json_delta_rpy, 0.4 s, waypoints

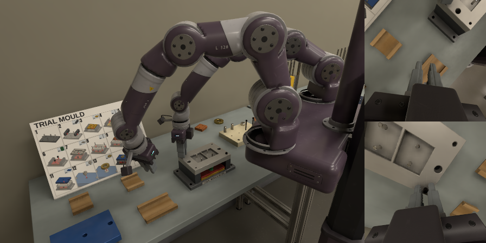R 423 149 97, 0 0 -100, -43 90 0, 15. L 393 335 148, 12 -39 -91, -96 -30 0, 14. Base. Camera -158 729 644, 63 -64 -44, -73 -68 -5

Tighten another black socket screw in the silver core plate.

{"right": {"position": {"x": -0.9, "y": -0.4, "z": 0.0}, "rotation": {"roll": -0.2, "pitch": 0.1, "yaw": 0.9}, "grip": 0.09}, "left": {"position": {"x": 0.0, "y": -0.1, "z": 0.1}}, "base": {"forward": 0.1, "left": -0.2, "turn_left": 0.0}}
